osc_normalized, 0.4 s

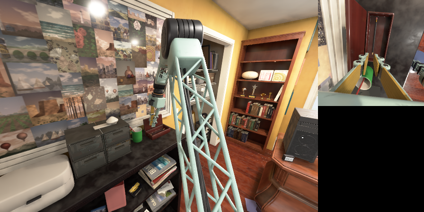R 752 -379 116, 14 11 -98, -99 3 -13, 20. Camera 51 150 545, 72 -62 -30, -65 -76 0

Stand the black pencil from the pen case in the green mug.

[-0.015, -0.067, -0.089, -0.123, 0.015, 0.033, 0.77]
